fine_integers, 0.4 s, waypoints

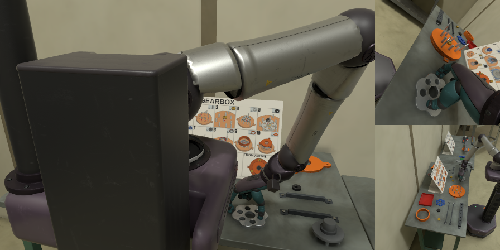R 399 -110 15, 0 1 -100, 18 98 1, 75, tips 16 2 125, 24 92 125, 6 92 125, -10 41 66, -21 39 60. Base. Camera -351 -159 586, 89 27 -36, 28 -96 -1
39903,-10993,1453,2905,31255,89,7529,1559,196,12454,2364,9229,12529,622,9221,12528,-983,4065,6574,-2095,3887,5974,0,0,0

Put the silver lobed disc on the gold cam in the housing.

39908,-11035,1169,2906,31244,85,6738,1455,569,12451,2364,8728,12529,621,8706,12492,-986,4063,6588,-2061,3892,5978,42,-21,-1
